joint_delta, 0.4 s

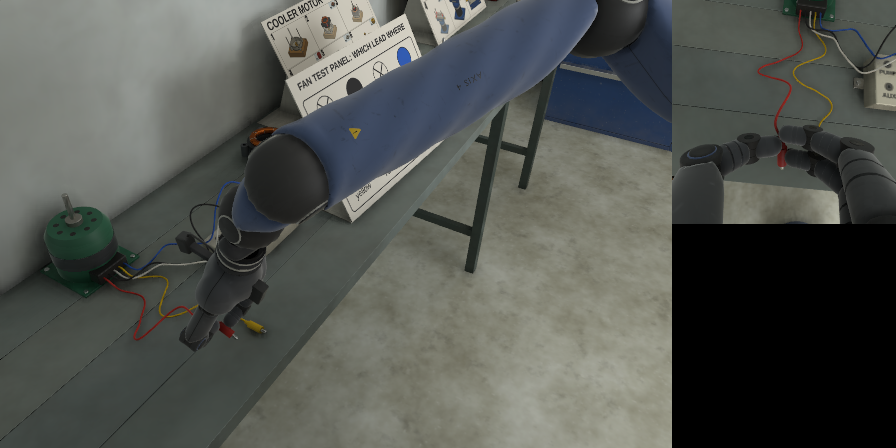R joints 123 7 -126 75 -65 17 -101, 991 -13 76, 36 -10 -93, -21 -98 3, 0, tips 0 -14 159, 15 4 159, -15 12 160. Torso joints 454. Base. Camera 654 476 725, 23 -74 -63, -96 -29 -1

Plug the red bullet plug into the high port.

R523573499648511270582500t500506497i500497499m500495498 T501 B500500500
